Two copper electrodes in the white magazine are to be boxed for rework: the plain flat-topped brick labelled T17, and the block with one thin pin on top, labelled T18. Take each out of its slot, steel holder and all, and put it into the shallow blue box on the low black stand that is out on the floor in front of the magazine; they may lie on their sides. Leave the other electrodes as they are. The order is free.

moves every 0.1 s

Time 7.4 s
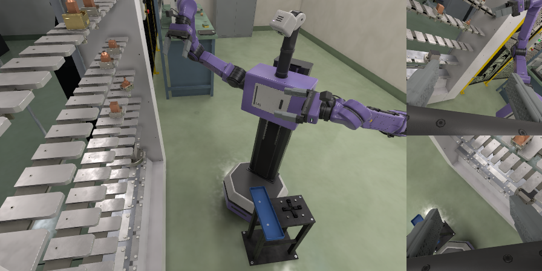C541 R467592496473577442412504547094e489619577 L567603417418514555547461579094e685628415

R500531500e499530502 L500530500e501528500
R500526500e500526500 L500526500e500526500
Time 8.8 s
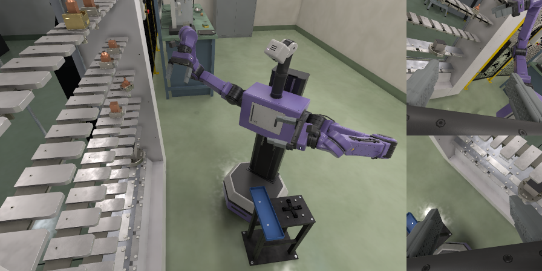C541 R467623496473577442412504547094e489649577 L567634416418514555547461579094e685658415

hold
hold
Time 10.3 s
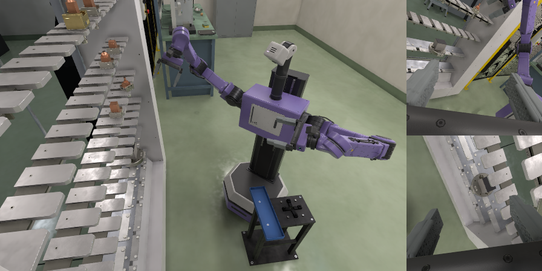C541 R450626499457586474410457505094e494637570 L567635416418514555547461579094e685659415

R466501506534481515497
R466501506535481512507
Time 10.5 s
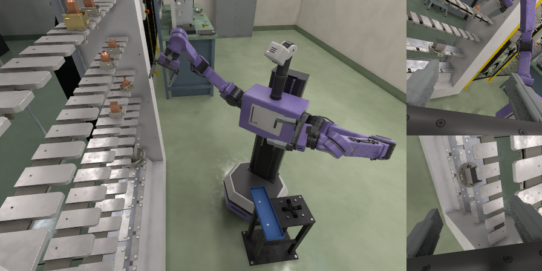C541 R446626500453587483413451491094e496633567 L567635416418514555547461579094e685659415

R466501507536481510490
R466501507536481508493
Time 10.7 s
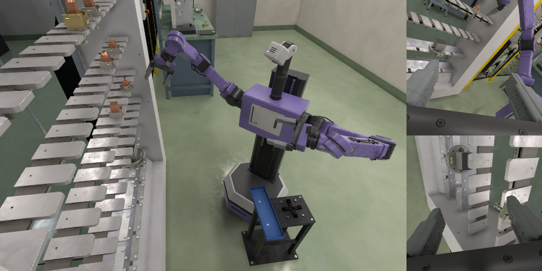C541 R439627501447585499421450465083e498629563 L567635416418514555547461579094e685659415

R466501507537481506495
R463501508538482504500
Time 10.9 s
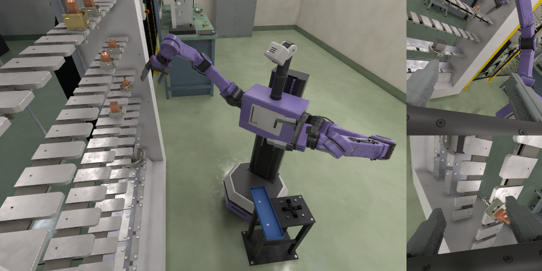C541 R433627503444582511428457446083e499627558 L567635416418514555547461579094e685659415

R459502510538483502493
R455504513536485500500
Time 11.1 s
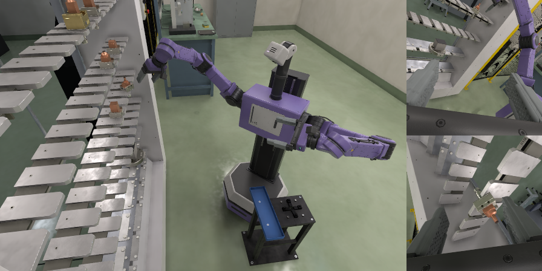C541 R426627504441577523434470431076e500625552 L567635416418514555547461579094e685659415

R454506515532487499500
R460506514525490499500
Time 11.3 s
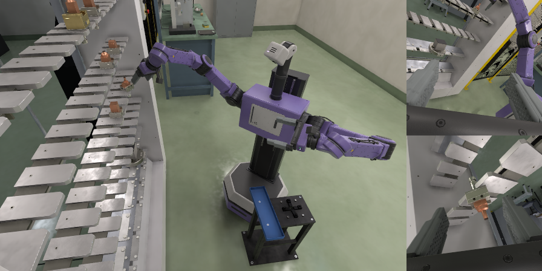C541 R418628507439572533440486421076e499626546 L567635416418514555547461579094e685659415

R470506511518493499500
R483503506
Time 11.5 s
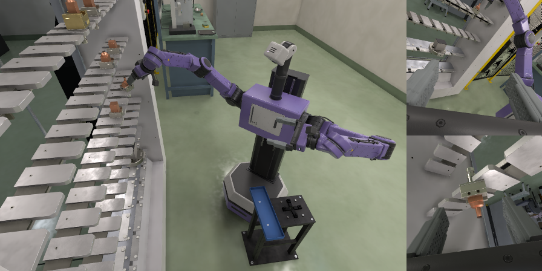C541 R413629509438569538444495418076e498628543 L567635416418514555547461579094e685659415

hold
hold
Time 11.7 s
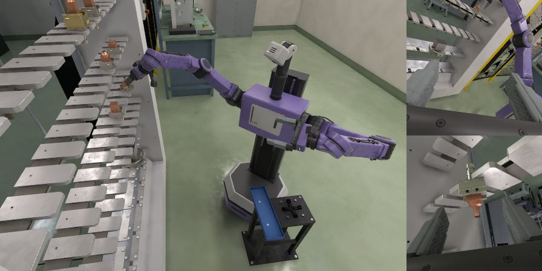C541 R410629510438567541445500416076e498628542 L567635416418514555547461579094e685659415

hold
hold
R494506504
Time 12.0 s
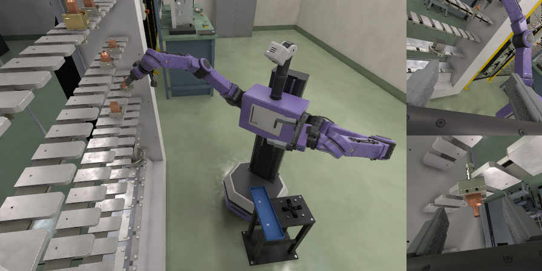C541 R410629510438567540445500416076e498628542 L567635416418514555547461579094e685659415

R488512508
R480521515
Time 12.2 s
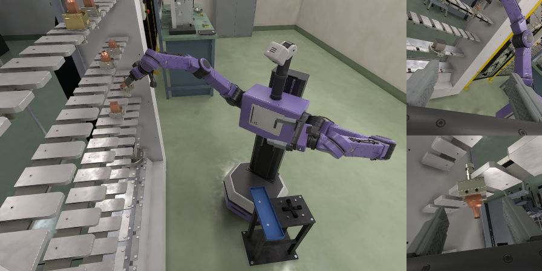C541 R409631511438567540445500416076e497629543 L567635416418514555547461579094e685659415

R475526518
R475527518
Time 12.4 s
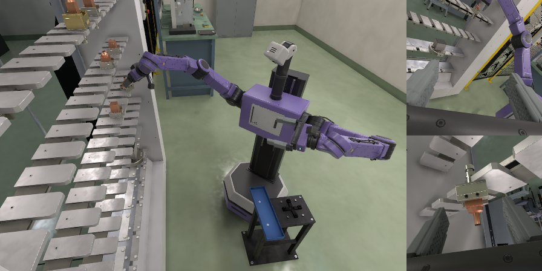C541 R405635514438567541445500416076e495631545 L567635416418514555547461579094e685659415

R479523515
R484518511
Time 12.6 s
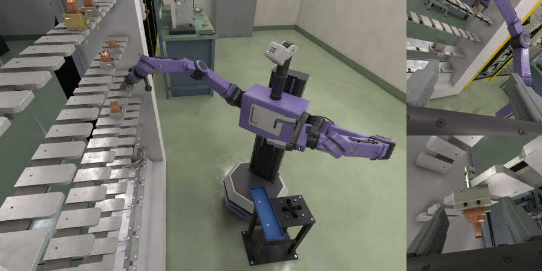C541 R400640517438567540445500416076e493633547 L567635416418514555547461579094e685659415

R488514509 L501500500
R492509506
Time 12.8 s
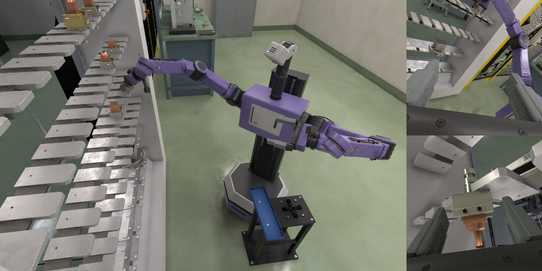C541 R398642518438567540445500416076e492635548 L567635416418514555547461579094e685659415

R496505503
hold
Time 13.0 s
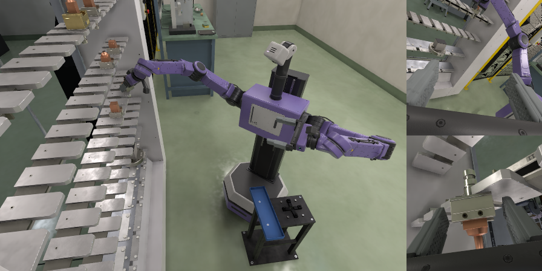C541 R397643519438567540445500416076e491635548 L567635416418514555547461579094e685659415

hold
hold
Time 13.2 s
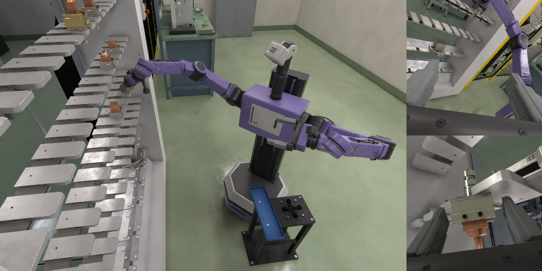C541 R397644519438567540445500416076e491635548 L567635416418514555547461579094e685659415

R500499500500501500460
R500500500500501500460
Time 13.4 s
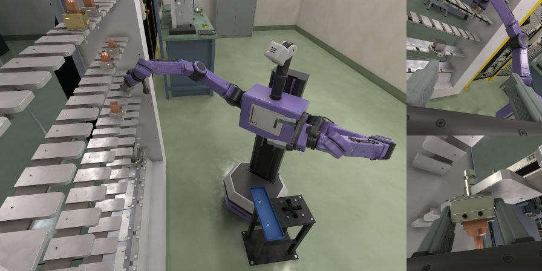C541 R397644519438567541445500417051e491635548 L567635416418514555547461579094e685659415

R500500500500500500460
R500500500500500500490
R500499500500500500490
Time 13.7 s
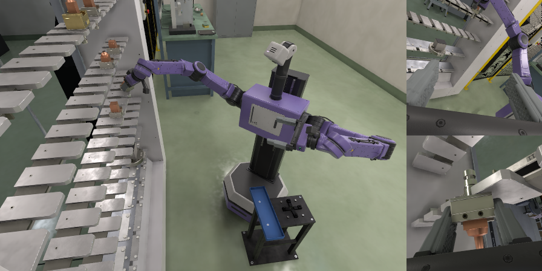C541 R397644519438567541445500417052e491635548 L567635416418514555547461579094e685659415

R500497500500500500490
R500495500
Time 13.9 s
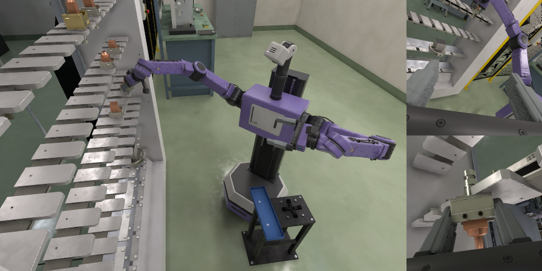C541 R397643519438567541445500417052e491635548 L567635416418514555547461579094e685659415

R500492500
R501491500
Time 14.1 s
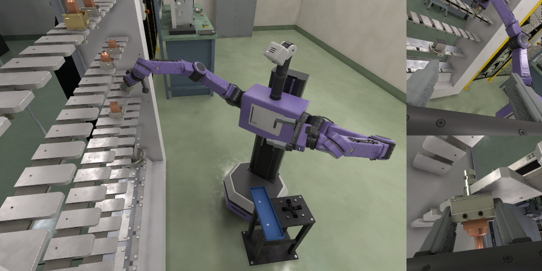C541 R397643519439568541445500417052e491635547 L567635416418514555547461579094e685659415

R502491499
R503493500501500501500
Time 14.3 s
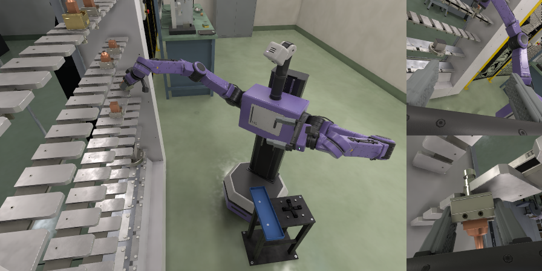C541 R397642519438568540445500417052e492635546 L567635416418514555547461579094e685659415

R503493499
hold
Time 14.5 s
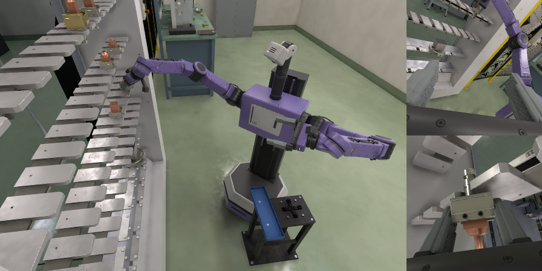C541 R397642519439567541445500417052e492635546 L567635416418514555547461579094e685659415

hold
R511496501
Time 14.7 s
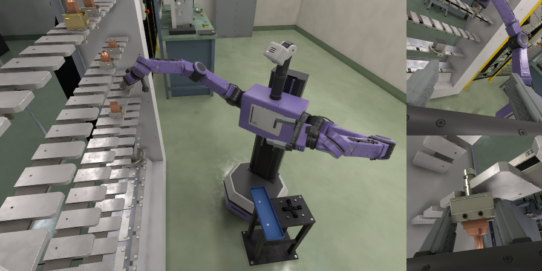C541 R397641519439567541445500417052e492635546 L567635416418514555547461579094e685659415

R522496502e503496525
R536497502499500501500e506493537
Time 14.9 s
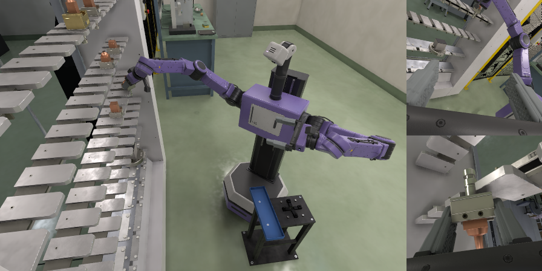C541 R400641520438567541445500417052e492634549 L567635416418514555547461579094e685659415

R545500499497500501500e509494541
R548511487491500502500
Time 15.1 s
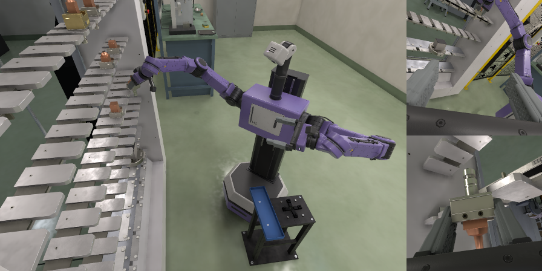C541 R408642519438567539445498416052e493633556 L567635416418514555547461579094e685659415

R548524474485499502500
R546534462481499502500
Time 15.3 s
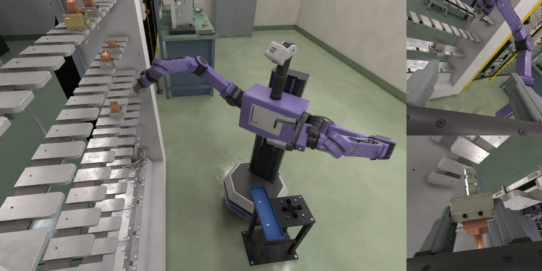C541 R416647514436570532446489417052e494634563 L567635416418514555547461579094e685659415

R545537458479499501500
R544538457479500500500
